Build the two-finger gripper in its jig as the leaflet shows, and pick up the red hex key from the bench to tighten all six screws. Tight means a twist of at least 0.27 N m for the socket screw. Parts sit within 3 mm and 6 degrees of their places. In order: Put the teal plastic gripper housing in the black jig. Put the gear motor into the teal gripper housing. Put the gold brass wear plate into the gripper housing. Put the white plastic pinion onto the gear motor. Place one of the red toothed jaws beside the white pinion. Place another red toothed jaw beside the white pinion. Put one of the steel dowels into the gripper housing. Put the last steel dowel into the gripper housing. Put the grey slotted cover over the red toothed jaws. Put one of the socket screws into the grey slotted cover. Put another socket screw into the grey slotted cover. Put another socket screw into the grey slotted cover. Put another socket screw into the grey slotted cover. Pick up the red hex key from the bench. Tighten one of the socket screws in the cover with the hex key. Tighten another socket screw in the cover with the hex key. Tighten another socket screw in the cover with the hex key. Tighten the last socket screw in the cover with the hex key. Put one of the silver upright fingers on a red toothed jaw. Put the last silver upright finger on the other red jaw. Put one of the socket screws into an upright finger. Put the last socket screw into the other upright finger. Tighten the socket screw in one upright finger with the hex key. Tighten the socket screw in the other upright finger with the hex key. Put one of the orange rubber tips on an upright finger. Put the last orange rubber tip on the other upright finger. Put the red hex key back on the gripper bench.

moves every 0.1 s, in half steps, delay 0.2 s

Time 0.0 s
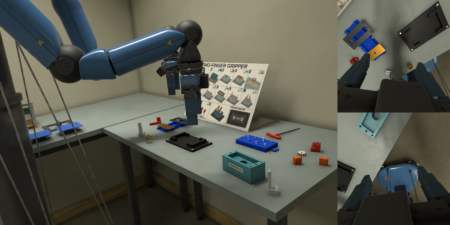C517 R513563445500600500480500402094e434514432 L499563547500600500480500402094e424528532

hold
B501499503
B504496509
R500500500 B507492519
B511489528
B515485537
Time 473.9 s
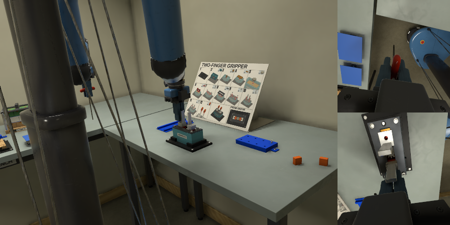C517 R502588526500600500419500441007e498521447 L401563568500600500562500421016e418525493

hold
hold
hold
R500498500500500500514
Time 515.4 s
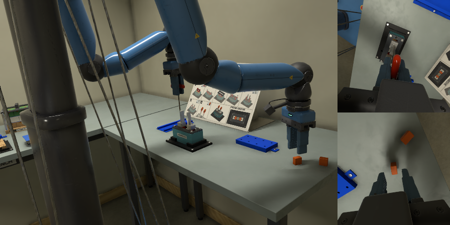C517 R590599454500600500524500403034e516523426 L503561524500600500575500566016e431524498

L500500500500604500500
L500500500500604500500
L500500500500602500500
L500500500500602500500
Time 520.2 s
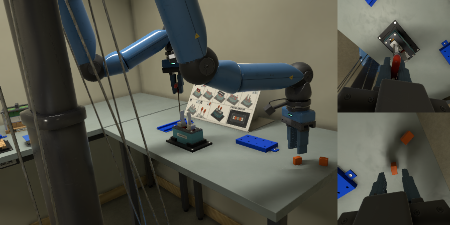C517 R590599454500600500524500403034e516523426 L503560525500600500598500480016e431524498

L499498498498402501500
L500498500500402500500
L500500500500404500500
L500500500500404500500
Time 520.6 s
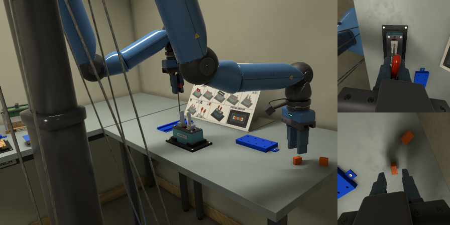C517 R590599454500600500524500403034e516523426 L503560524500600499585500553016e431524498

L500500500500404500500
L500500500500414500500
L500498500500426500500
L500498500500446500500
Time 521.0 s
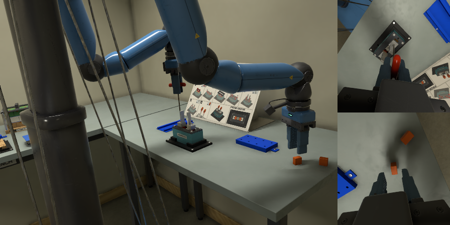C517 R590599454500600500524500403034e516523426 L503560524501600499521500598016e431524498

L500500500500464500500
L500500500500480500500
L500502500
hold
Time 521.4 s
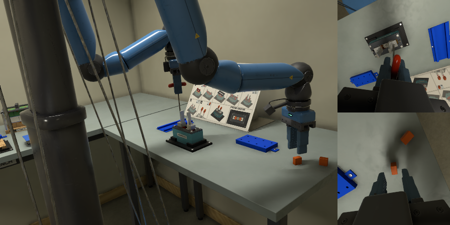C517 R590599454500600500524500403034e516523426 L503560524501600500490500600016e431524498

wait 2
L499500498
hold
L499502498
L500504500
L500504500
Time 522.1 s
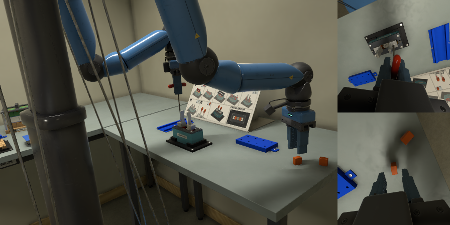C517 R590599454500600500524500403034e516523426 L503560524501600500490500599016e431524498

L500504500
L500502500500512500500
L499500498500520500500
L499500498500514500500
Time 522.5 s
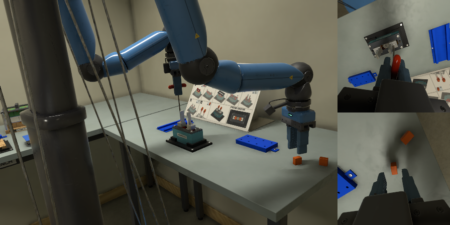C517 R590599454500600500524500403034e516523426 L503561524501600500491500600016e430524498

hold
hold
L500500500498514501500
L500500500500532500500
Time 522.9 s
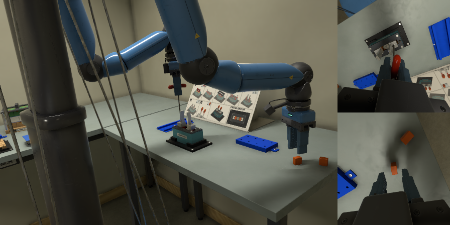C517 R590599454500600500524500403034e516523426 L503561524501600500500500600016e430524497

L500500500500552500500
L499500498500568500500
L499500498500584500500
L500500500500598500500
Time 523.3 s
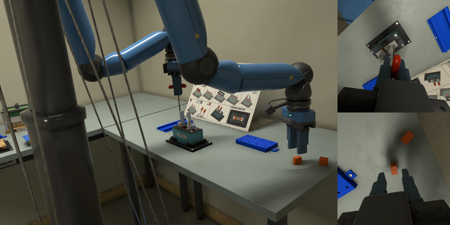C517 R590599454500600500524500403034e516523426 L503561524501600500523500597016e430524498

L500500500500602500500
L500500500500602500500
L500500500500604500500
L500500500500604500500
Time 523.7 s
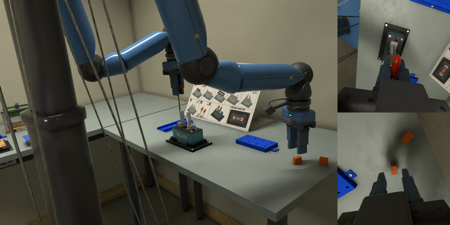C517 R590599454500600500524500403034e516523426 L503561524501600500587500550016e430524498

L500500500500602500500
L500500500500602500500
L499500498500604500500
L499500498500604500500
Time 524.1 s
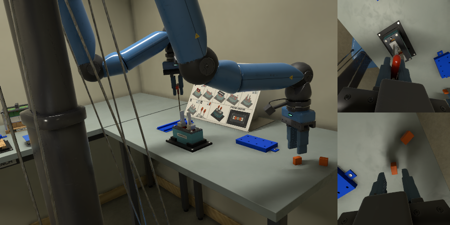C517 R590599454500600500524500403034e516523426 L503561524500600500596500474016e430524498

L500500500500602500500
L500500500500602500500
L500500500500604500500
L500500500500604500500
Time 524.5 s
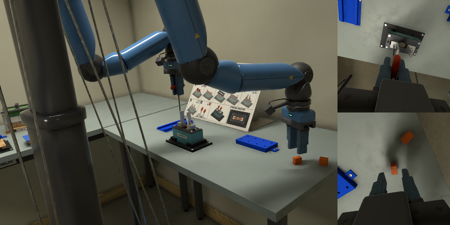C517 R590599454500600500524500403034e516523426 L503561524500600500549500413016e430524498

L500500500500604500500
L499500498500604500500
L497500500500602500500
L497500500500602500500
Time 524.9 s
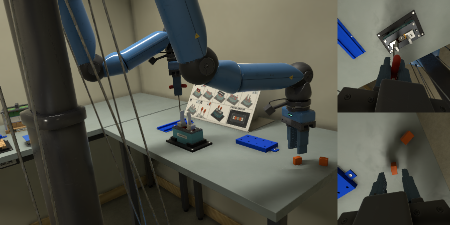C517 R590599454500600500524500403034e516523426 L503561525500600500481500402016e431524498

L500500500500604500500
L500500500500604500500
L500500500500602500500
L500500500500600500500
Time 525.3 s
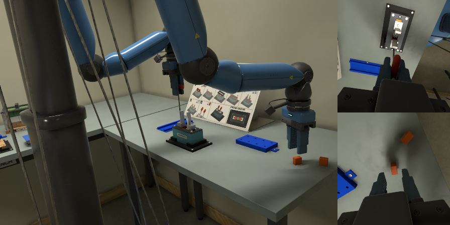C517 R590599454500600500524500403034e516523426 L503561525500600500411500453016e430524498

L500500500500590500500
L499500498500578500500
L499500498500558500500
L499500498500540500500
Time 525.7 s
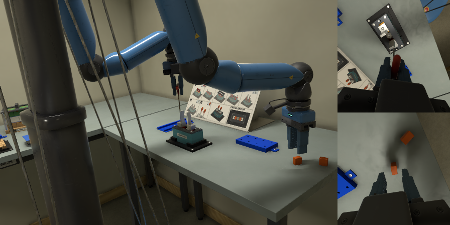C517 R590599454500600500524500403034e516523426 L503561524500600500401500516016e431524498

L500496500500520500500
L500494500
L500492500
L499490498500498500500
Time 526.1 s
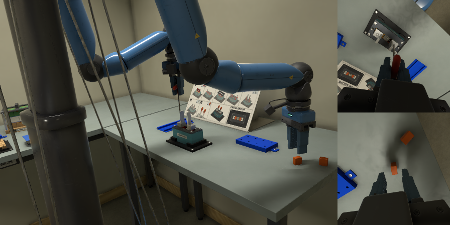C517 R590599454500600500524500403034e516523426 L503561524500600500412500547016e430524498

L499494498500486500500
L500498500500472500500
L498500501500454500500
L500500500500436500500
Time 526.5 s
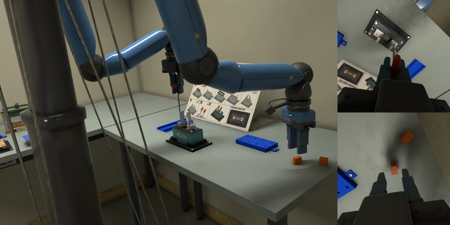C517 R590599454500600500524500403034e516523426 L503560524500600500409500540016e431524498

L500500500500418500500
L500498500500408500500
L500498500500404500500
L500500500500402500500
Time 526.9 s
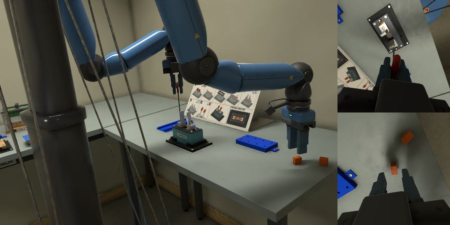C517 R590599454500600500524500403034e516523426 L503560524500600500400500497016e431524498

L500500500500402500500
L500500500498404501500
L500498500498404501500
L500498500500402500500
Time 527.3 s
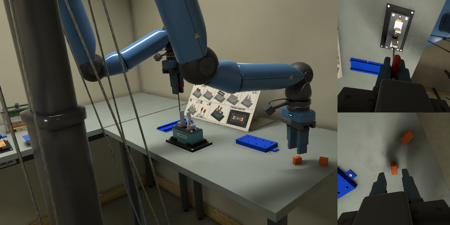C517 R590599454500600500524500403034e516523426 L503560525500600500429500430016e431524498

L500500500500402500500
L500500500500402500500
L500498500500402500500
L500498500500402500500
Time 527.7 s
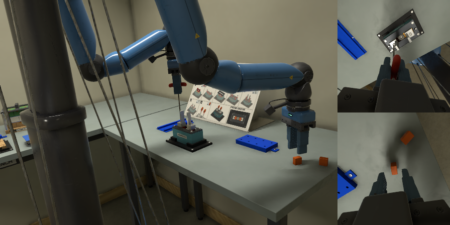C517 R590599454500600500524500403034e516523426 L503560525500600500496500400016e431524498

L500500500500402500500
L500500500500404500500
L499498498500404500500
L499498498500402500500
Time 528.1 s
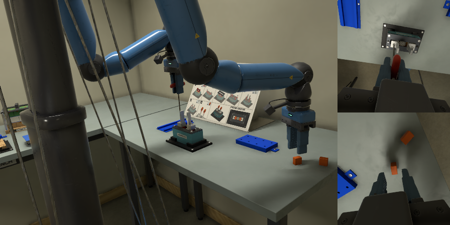C517 R590599454500600500524500403034e516523426 L503560525500600500566500425016e431524498

L500500500499402498500
L500500500499402498500
L500500500500402500500
L500500500500402500500
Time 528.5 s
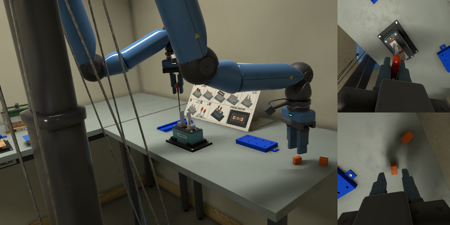C517 R590599454500600500524500403034e516523426 L503560524500600500599500489016e431524498

L500500500500402500500
L497498500498402501500
L499498498498404501500
L500500500500406500500
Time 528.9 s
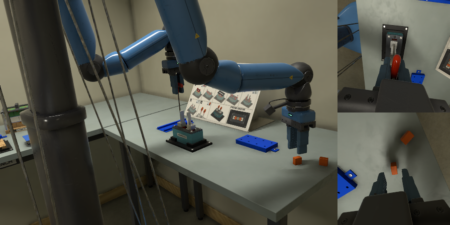C517 R590599454500600500524500403034e516523426 L503560524501600500580500561016e431524498

L500500500500414500500
L500498500500426500500
L500498500500446500500
L500500500500464500500
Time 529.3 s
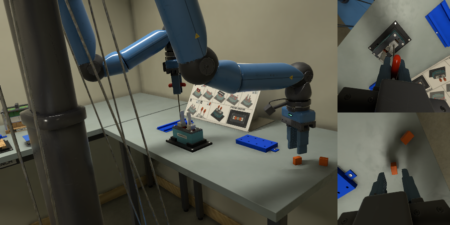C517 R590599454500600500524500403034e516523426 L503560524500600499521501598016e431524498

L500502500500480500500
hold
hold
L500500500
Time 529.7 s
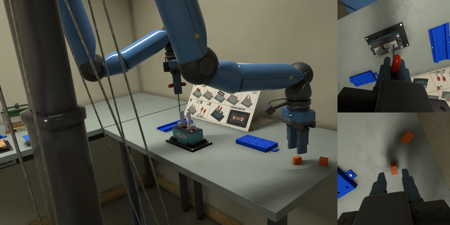C517 R590599454500600500524500403034e516523426 L503560524501600499490501600016e431524498

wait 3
L500500500
L500502500
L499504498
L499506498
L500506500500502500500
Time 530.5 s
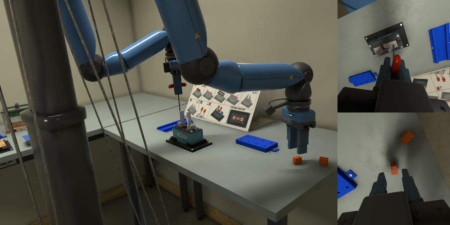C517 R590599454500600500524500403034e516523426 L503561524501600499490501600016e431524498

L500502500500512500500
L499500498500520500500
L499500498500514500500
hold
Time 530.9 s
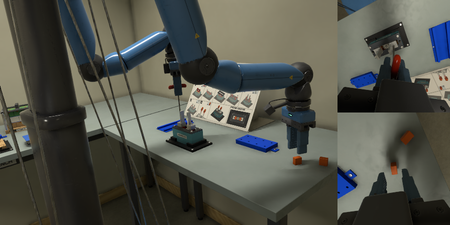C517 R590599454500600500524500403034e516523426 L503561524501600500496500600016e430524498

hold
L500500500500514500500
L500500500500530500500
L500500500500548500500
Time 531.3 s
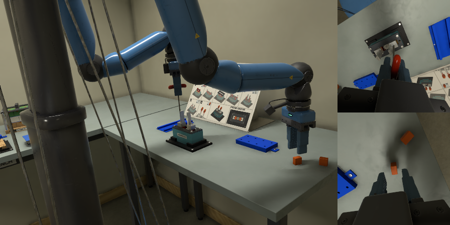C517 R590599454500600500524500403034e516523426 L503561524501600500505500600016e430524498

L498500501500564500500
L498500501500580500500
L500500500500592500500
L500500500500596500500
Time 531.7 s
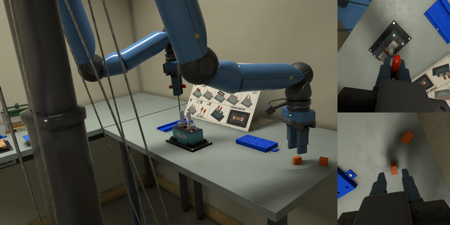C517 R590599454500600500524500403034e516523426 L503561524501600500550500586016e430524498

L500500500500598500500
L499500498500598500500
L499500498500598500500
L500500500500598500500
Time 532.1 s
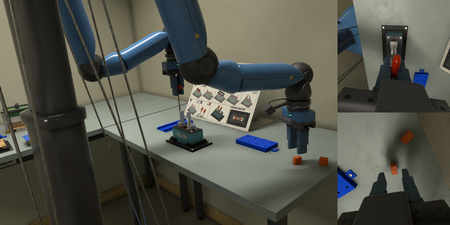C517 R590599454500600500524500403034e516523426 L503561524500600499593500538016e430524498

L500500500500596500500
L500500500500596500500
L500500500500598500500
L500500500500598500500
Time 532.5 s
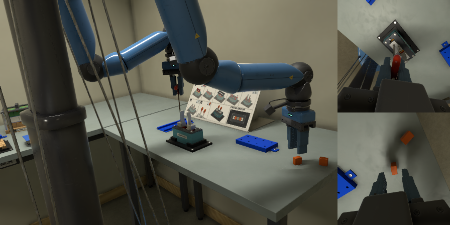C517 R590599454500600500524500403034e516523426 L503561524500600499594499465016e430524498

L500500500500596500500
L500500500500598500500
L499500498500598500500
L499500498502598499500
